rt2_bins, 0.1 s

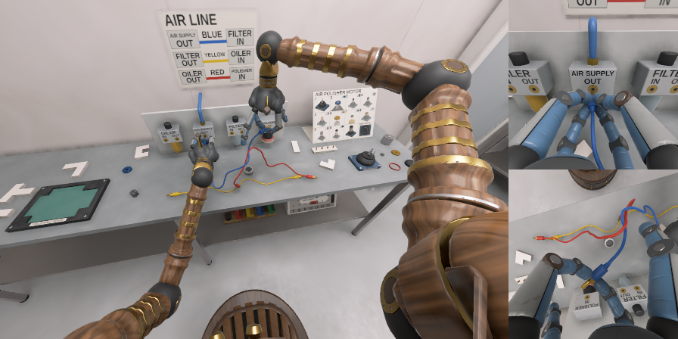R 698 -158 271, 0 0 -100, 85 53 0, 11, tips 0 -15 160, 115 0 177, 0 15 161, -126 0 173. L 839 117 140, 99 2 -15, 12 -71 70, 11, tips 0 13 178, 15 0 178, 0 -17 178, -15 0 178. Base. Camera 114 -14 670, 68 -11 -73, -17 -99 0

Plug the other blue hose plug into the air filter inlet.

0 128 128 128 128 128 128 255 128 128 128 128 128 128 128 128 128 128 128 128 120 128 128 129 124 128 255 128 128 128 128 128 128 128 128 128 128 128 128 128 128 128
